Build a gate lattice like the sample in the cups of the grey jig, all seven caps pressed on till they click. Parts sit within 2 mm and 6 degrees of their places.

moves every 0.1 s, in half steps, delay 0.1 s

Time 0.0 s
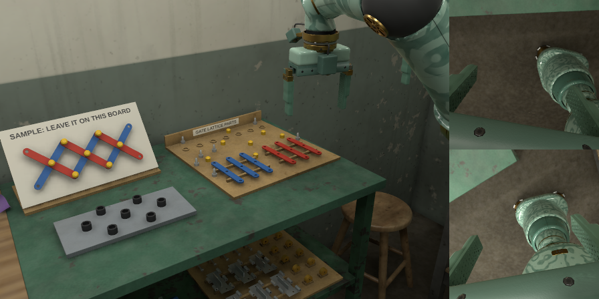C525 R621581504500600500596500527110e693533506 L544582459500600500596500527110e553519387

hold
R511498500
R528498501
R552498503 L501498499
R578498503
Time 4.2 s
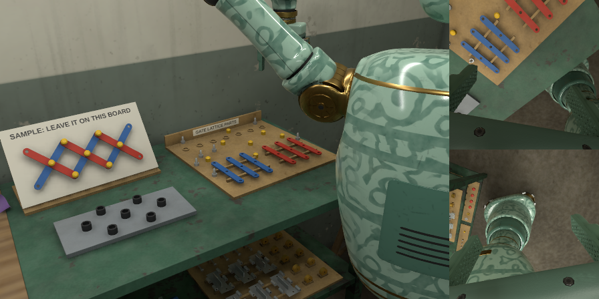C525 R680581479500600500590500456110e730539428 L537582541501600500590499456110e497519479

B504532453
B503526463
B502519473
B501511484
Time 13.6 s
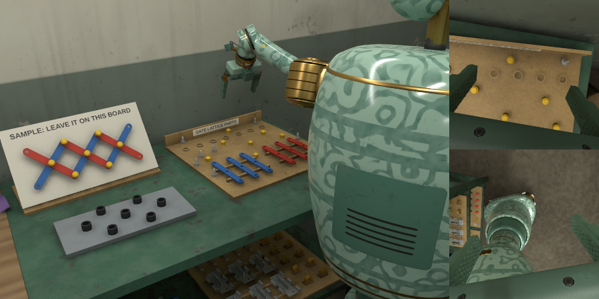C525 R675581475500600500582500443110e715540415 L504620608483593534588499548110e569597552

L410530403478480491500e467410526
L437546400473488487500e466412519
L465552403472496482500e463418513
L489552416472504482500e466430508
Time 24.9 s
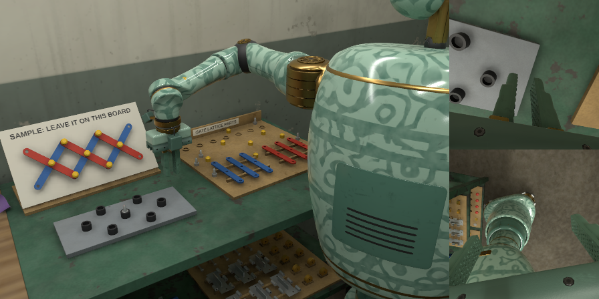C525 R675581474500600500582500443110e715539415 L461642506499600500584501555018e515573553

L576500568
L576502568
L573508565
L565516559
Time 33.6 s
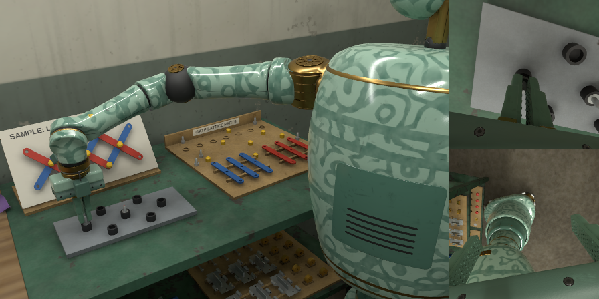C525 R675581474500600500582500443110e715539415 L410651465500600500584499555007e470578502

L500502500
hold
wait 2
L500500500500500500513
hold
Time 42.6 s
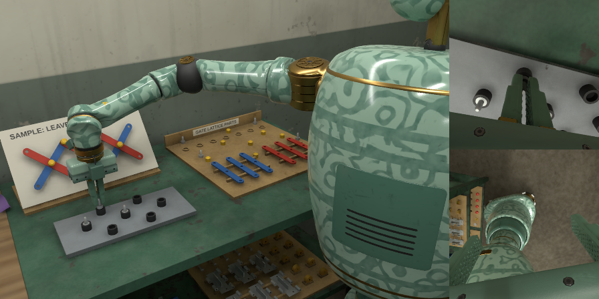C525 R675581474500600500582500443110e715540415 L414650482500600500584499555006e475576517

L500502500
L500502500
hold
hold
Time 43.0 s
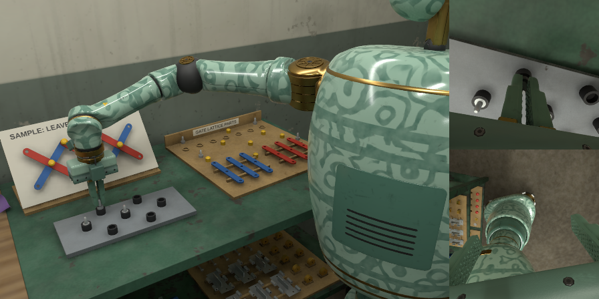C525 R675581474500600500582500443110e715540415 L414651483500600500584500555006e475576517

L500502500
L500504500
L500506500
L500506500
L500506500
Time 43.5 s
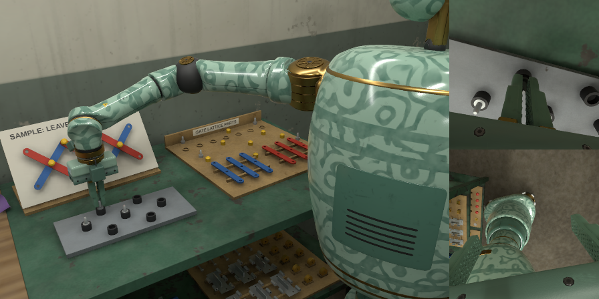C525 R675581474500600500582500443110e715540415 L414651483500600500584500555006e475577516

L500504500
hold
hold
L500500500500500500514
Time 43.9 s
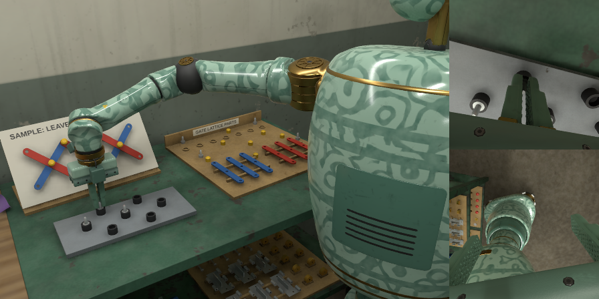C525 R675581474500600500582500443110e715540415 L414652483500600500584500555006e475577516

hold
hold
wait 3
L501490499
L501476499
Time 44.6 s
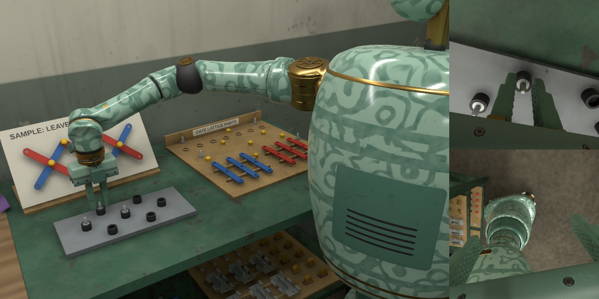C525 R675581474500600500582500443110e715540415 L414652483500600500584500555020e475577516

L506460506
L514452517
L532460542
L549474566
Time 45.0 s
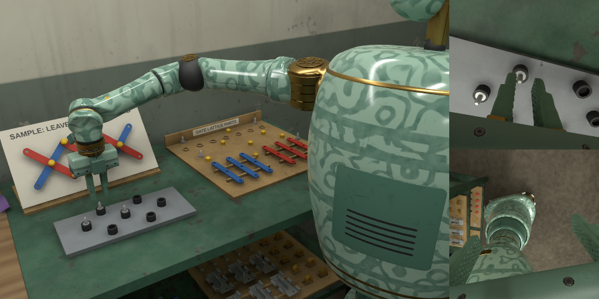C525 R675581474500600500582500443110e715540415 L416645484500600500584500555020e477575520

L560488581
L563496583
L563502583
L563502583e571498562
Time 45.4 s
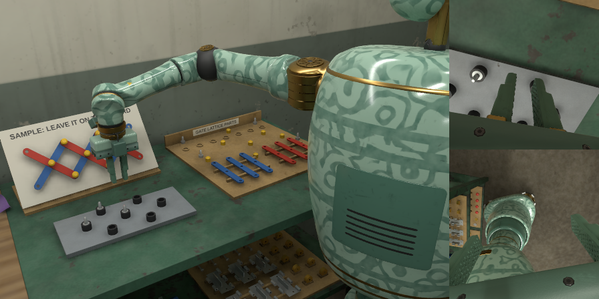C525 R675581475500600500582500443110e715540415 L427642499500600500584500555020e489573535

L565502585
L566500584
L566500584
L565498582
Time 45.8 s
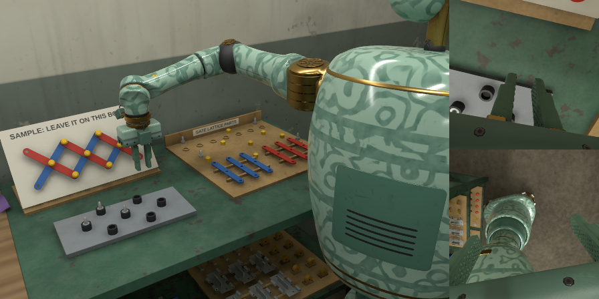C525 R675581475500600500582500443110e715540415 L440642517500600500584500555020e504572548

L562500582
L565500582
L565500582
L563500583
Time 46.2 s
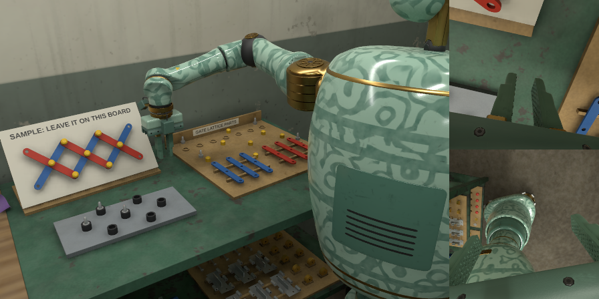C525 R675581474500600500582500443110e715540415 L453642534500600500584500555020e521570555

L563500581
L563500581
L559506576
L554514573
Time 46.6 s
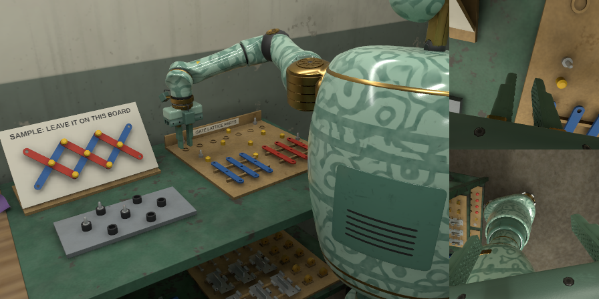C525 R675581474500600500582500443110e715540415 L466642552500600500584500555020e536568558

L537532553
L519548529
L507548510
L501536501
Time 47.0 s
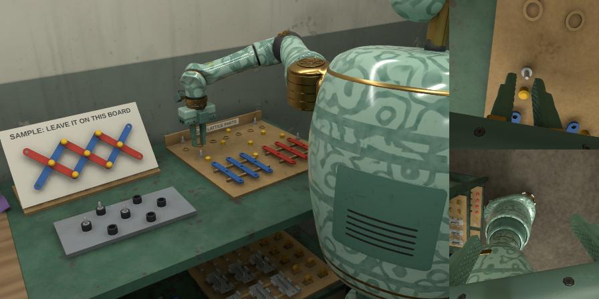C525 R675581474500600500582500443110e715540415 L475649563500600500584500555020e543570559

L501524499
L500518497
L499510499
hold
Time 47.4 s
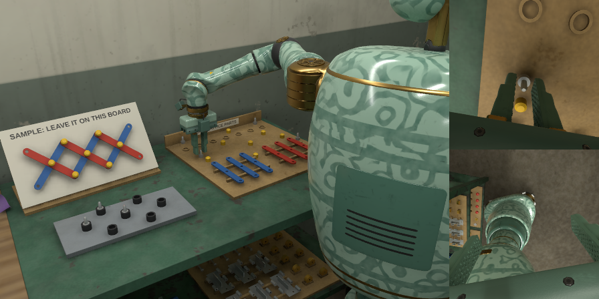C525 R675581474500600500582500443110e715540415 L475655563500600500584500555020e542574559

hold
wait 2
L500500500500500500496
hold
L500500500500500500496
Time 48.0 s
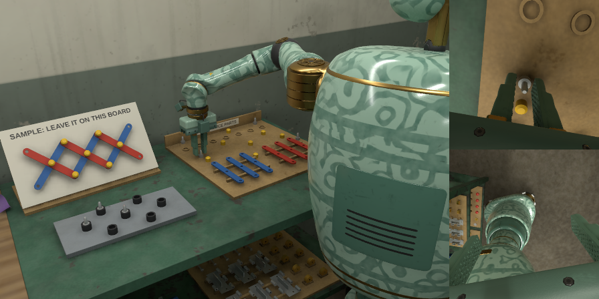C525 R675581474500600500582500443110e715540415 L475655563500600500584500555016e542574559

hold
L499498499500500500497
hold
L500500497500500500497
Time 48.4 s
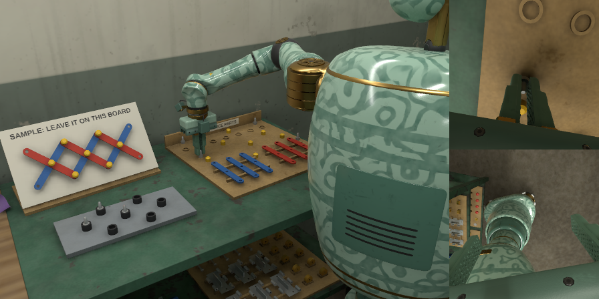C525 R675581474500600500582500443110e715540415 L475655563500600500584500555009e542574559

L501500499
hold
L500500500
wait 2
L500490500
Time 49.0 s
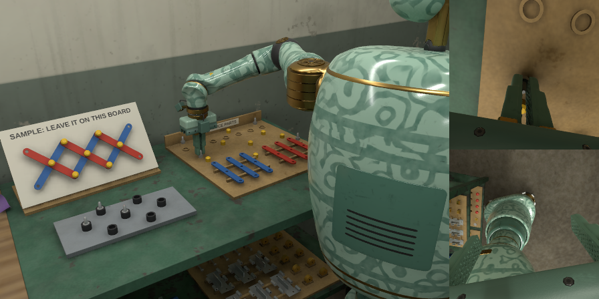C525 R675581474500600500582500443110e715540415 L475655563500600500584500555007e542574559

L500478500
L499460499
L497446491
L487442469
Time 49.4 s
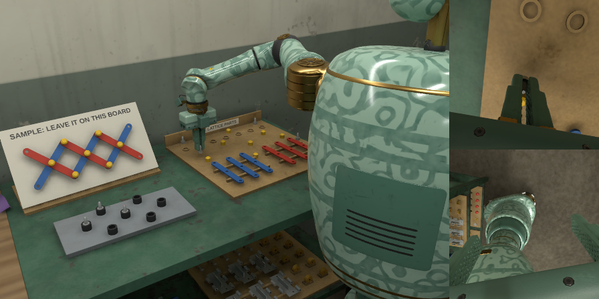C525 R675581474500600500582500443110e715540415 L475649563500600500584500555007e543572559

L472450441
L461470421
L457486411
L455496407500500500500
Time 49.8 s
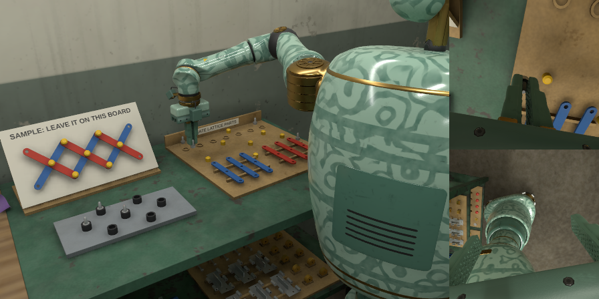C525 R675581474500600500582500443110e715540415 L469641550500600500584500555007e539567559

L455498407
L455500407
L457500408
L457500408
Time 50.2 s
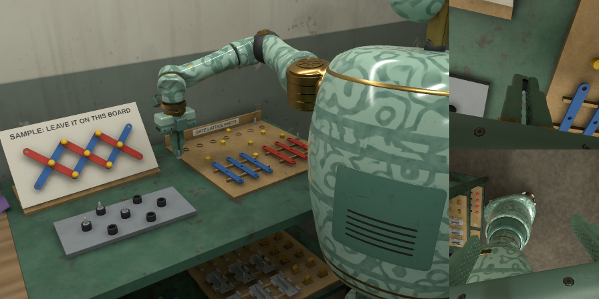C525 R675581474500600500582500443110e715540415 L460641531501600501584499555007e527568557

L457500408
L455500407
L458498407
L457500406
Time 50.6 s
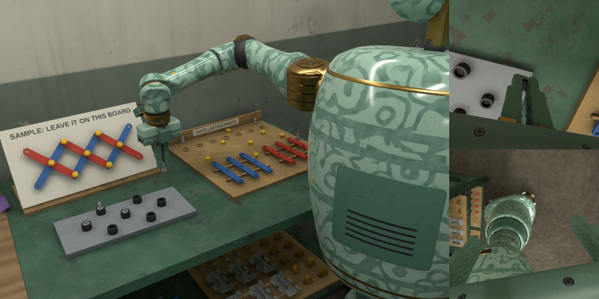C525 R675581474500600500582500443110e715540415 L451641512501600500584499555007e512570552

L455500407
L457500408
L457500408
L457500408
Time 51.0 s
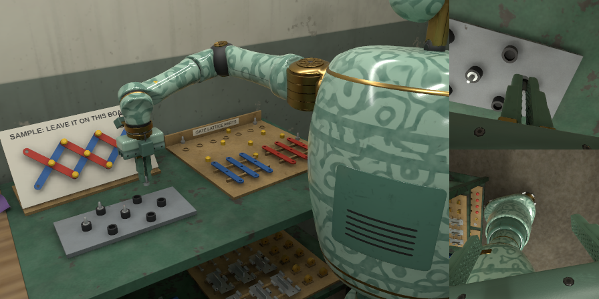C525 R675581474500600500582500443110e715540415 L442641493501600500584499555007e496573542

L455498407
L455498407
L457500408
L459508417
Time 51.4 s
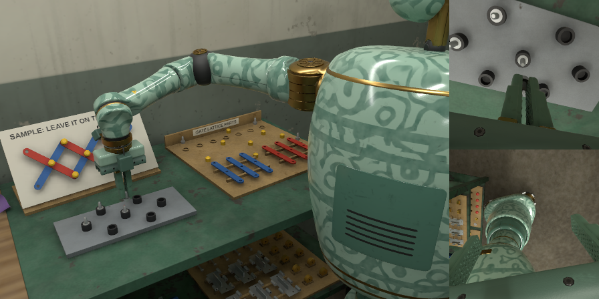C525 R675581474500600500582500443110e715540415 L433641473501600500584499555007e482574528

L465516428
L478528457
L492534483
L497528500
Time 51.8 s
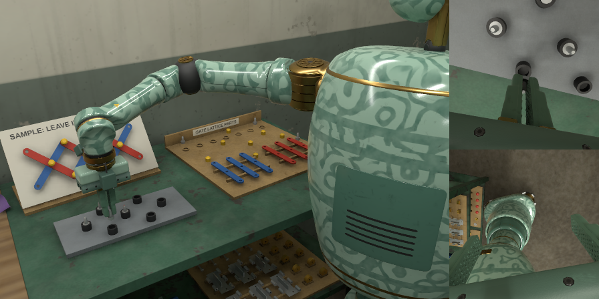C525 R675581474500600500582500443110e715540415 L427645461501600501584499555007e474576514

L499518501
L500512500
L500508500
L501504501
